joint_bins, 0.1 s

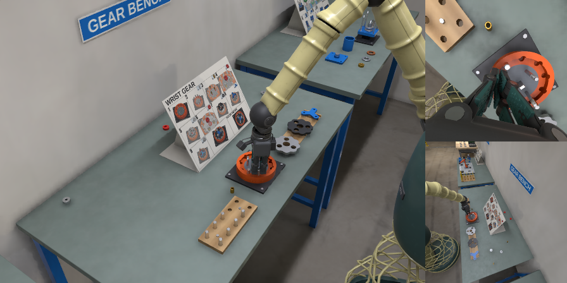R joints 146 4 20 115 -25 -37 20, 648 -80 68, 0 0 -100, 26 -97 0, 3. Torso joints 555. Base. Camera 569 972 1019, 18 -76 -62, -98 -22 -1

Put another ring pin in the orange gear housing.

127 128 128 128 128 129 128 0 128 128 128 128
